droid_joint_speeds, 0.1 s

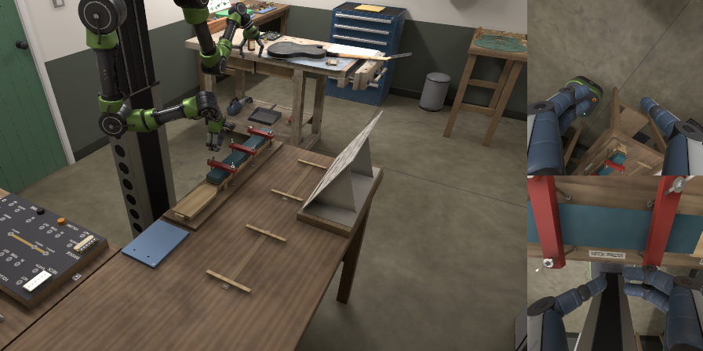R joints -31 -11 118 37 -90 116, 328 3 988, 0 -1 -100, 17 -98 1, 20, tips 0 -19 130, 12 18 130, -12 17 130. L joints 98 19 111 39 -108 131, 78 700 1147, 0 0 -100, 87 50 0, 71, tips 0 45 145, 12 -43 146, -12 -44 146. Torso joints 782. Base. Camera 1129 -1088 1787, -39 72 -57, 88 48 2

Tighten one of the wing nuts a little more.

[-0.21, 0.29, -0.32, 0.14, -0.25, -0.32, 0.84, 0.000, 0.000, 0.000, 0.000, 0.000, 0.000, 0.000, 0.000, 0.000, 0.00, 0.00, 0.00, 0.00, 0.00, 0.00, 0.43, 0.000, 0.000, 0.000, 0.000, 0.000, 0.000, 0.000, 0.000, 0.000, 0.000, 0.000, 0.000, 0.00]
